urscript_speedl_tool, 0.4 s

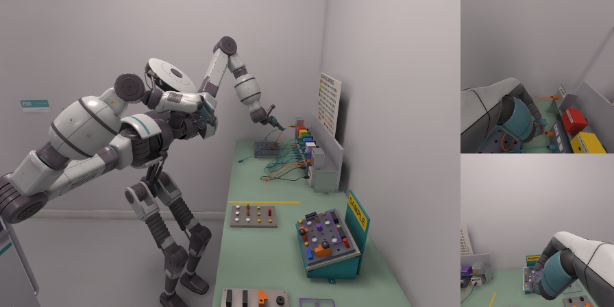R -89 262 863, 45 78 44, 86 -25 -43, 9, tips 21 37 153, 23 79 155, 9 54 92. L 322 587 1773, 74 66 9, 14 -1 -99, 0, tips 22 -43 153, 25 -71 155, 9 -56 78. Base. Camera 786, -1 40 92, 100 4 0

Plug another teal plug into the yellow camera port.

speedl(in_tool([0.000, 0.000, 0.000, 0.00, 0.00, 0.00]), a=5) # right
rq_move(235) # right
set_thumb([0.000, 0.000, 0.000]) # right
set_index([0.000, 0.000, 0.000]) # right
set_middle([0.000, 0.000, 0.000]) # right
speedl(in_tool([0.027, 0.084, 0.088, -0.25, -0.17, 0.29]), a=5) # left
rq_move(255) # left
set_thumb([0.000, 0.000, 0.000]) # left
set_index([0.000, 0.000, 0.000]) # left
set_middle([0.000, 0.000, 0.000]) # left
set_base([0.000, 0.000, 0.000])
